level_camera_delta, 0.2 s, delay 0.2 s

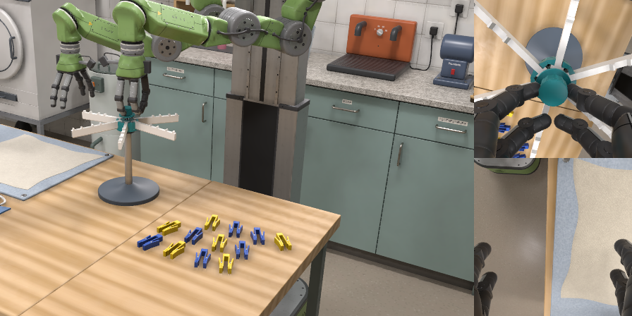R -496 576 1841, 0 100 0, -40 0 -91, 126, tips 18 -74 147, 18 74 147, -18 74 147, -18 -74 147. L -250 496 1508, 0 100 0, 25 0 97, 23, tips 18 20 147, 18 -20 147, -18 -9 143, -18 9 143. Base. Camera 741, 2 38 92, 100 -5 0

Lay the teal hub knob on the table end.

R500500500m500500500 L504489499500501500485t500491497i500514496m500502500r500498500 B500500500
